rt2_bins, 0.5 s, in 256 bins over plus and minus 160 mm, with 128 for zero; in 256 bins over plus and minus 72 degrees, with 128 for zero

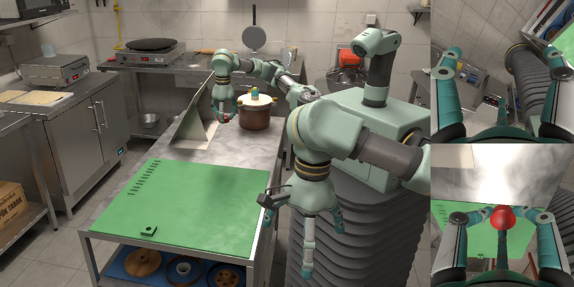R 193 -561 201, 0 0 -100, -34 94 0, 38, tips 0 -26 146, 24 14 146, -24 14 146. L 492 229 304, 0 0 -100, 35 -94 0, 142, tips 0 82 146, 71 -41 147, -71 -41 147. Base. Camera 883 589 779, -43 -77 -46, -86 50 -3

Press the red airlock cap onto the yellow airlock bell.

0 50 74 134 128 128 128 213 128 128 128 128 128 128 128 128 128 128 128 128 128 128 128 0 128 128 128 128 128 128 128 128 128 128 128 128
